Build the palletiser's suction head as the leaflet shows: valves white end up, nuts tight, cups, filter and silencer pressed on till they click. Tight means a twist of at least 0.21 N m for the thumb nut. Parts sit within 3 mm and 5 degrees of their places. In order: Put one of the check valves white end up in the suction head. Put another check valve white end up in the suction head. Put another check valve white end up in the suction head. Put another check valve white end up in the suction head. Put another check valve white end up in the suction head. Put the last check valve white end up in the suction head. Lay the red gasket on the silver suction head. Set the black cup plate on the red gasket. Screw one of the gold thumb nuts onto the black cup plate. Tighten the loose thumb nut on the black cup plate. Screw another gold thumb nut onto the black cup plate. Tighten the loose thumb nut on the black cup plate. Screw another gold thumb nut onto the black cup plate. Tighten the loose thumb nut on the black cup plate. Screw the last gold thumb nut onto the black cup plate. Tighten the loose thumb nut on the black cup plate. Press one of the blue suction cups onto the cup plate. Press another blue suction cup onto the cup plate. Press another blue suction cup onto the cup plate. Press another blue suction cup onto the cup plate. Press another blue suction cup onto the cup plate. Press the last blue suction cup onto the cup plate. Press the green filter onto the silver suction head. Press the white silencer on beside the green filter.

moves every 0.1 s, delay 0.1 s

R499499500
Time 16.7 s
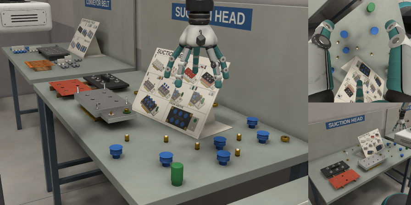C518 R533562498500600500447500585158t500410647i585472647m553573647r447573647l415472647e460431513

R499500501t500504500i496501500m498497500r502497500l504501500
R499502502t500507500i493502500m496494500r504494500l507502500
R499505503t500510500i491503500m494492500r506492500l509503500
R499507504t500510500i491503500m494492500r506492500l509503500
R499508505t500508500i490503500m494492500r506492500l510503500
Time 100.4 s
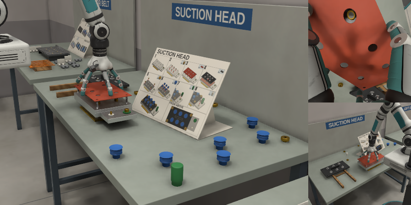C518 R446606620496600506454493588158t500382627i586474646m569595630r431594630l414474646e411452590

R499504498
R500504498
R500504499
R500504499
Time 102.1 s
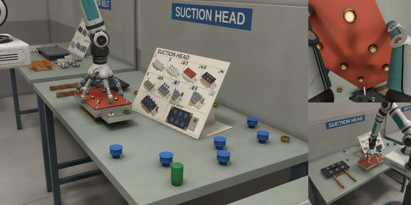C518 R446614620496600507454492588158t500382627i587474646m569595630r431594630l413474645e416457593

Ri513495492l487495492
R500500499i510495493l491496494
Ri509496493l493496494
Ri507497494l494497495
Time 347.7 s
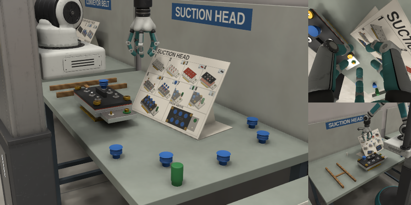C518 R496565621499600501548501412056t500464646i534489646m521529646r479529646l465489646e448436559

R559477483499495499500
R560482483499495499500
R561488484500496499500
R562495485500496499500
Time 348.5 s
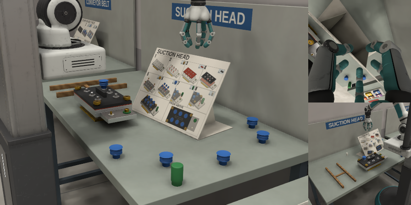C518 R550556606499600500559501419056t500464646i534489646m521529646r479529646l465489646e472446560

R554528478500496499500
R548534475500497499500
R541539471500497499500
R533543468500497499500
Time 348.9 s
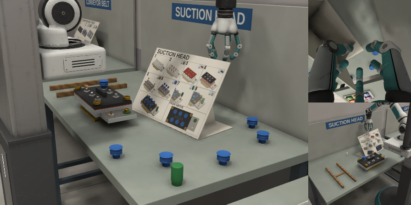C518 R574568596499600500563501423056t500464646i534489646m521529646r479529646l465489646e490460561

R528547466500497499500
R524550466
R523550468500498499500
R523549471
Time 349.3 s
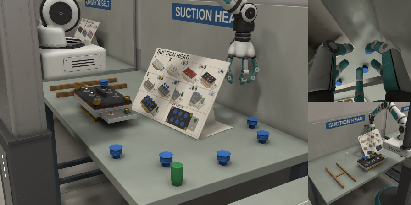C518 R589592580499600500567501426056t500464646i534489646m521529646r479529646l465489646e506480556

R522545476
R518535483
R513523490
R506511496
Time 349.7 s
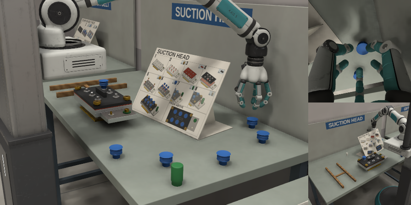C518 R597608571499600500568501426056t500464646i534489646m521529646r479529646l465489646e512493553

hold
hold
hold
hold
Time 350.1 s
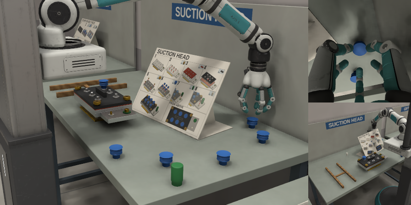C518 R599612570500600500568500426056t500464646i534489646m521529646r479529646l465489646e513496552

hold
hold
R499498501
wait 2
R499500499
R498506500
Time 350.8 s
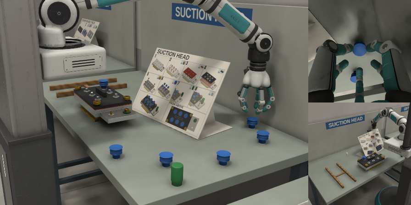C518 R599611570500600500568500426056t500464646i534489646m521529646r479529646l465489646e513496552

R498513501
R499520502501500499500
R499522501
R499519500
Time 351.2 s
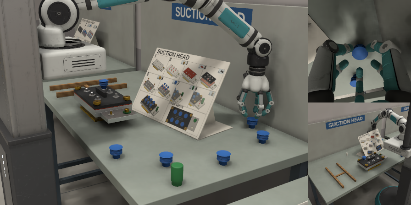C518 R599617571500600500568500426056t500464646i534489646m521529646r479529646l465489646e514500553

R499513500
R499506500
hold
hold
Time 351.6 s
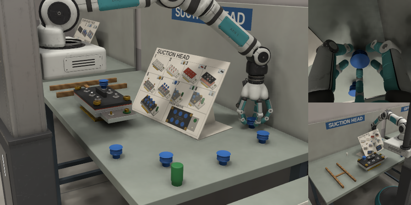C518 R599624571500600500567500426056t500464646i534489646m521529646r479529646l465489646e515505553

R499499499500499500500t500501500i499501500m499499500r501499500l501500500
Rt500504500i496502500m497497500r503496500l504501500
R499499500500499500500
R499499500t500504500i496501500m497496500r503496500l504502500
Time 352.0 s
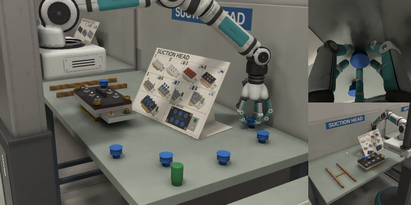C518 R599624571500600500568500427051t500467646i532490646m520528646r480527647l467489646e515505553

R499499500500499500500t500504500i496501500m498496500r503496500l504502500
Rt500504500i496501500m498496500r503496500l504501500
R499499499500499500500t500504500i496501500m497496500r503496500l504501500
Rt500504500i496501500m497496500r503496500l504501500
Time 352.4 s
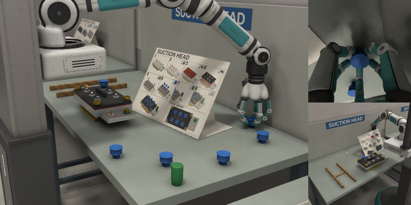C518 R599624571500600500569500428041t500472646i528491646m517523646r483523647l472491646e515505553

R499497500500499500500t500504500i496501500m497496500r501498500l504501500
R499494500t500499500i500499500m500501500r500500499l504501500
R498486498500502500500t500502499i497501499m498497498r503496498l503501499
R497477494500503500500t500505498i493502497m496494497r506493497l506502497
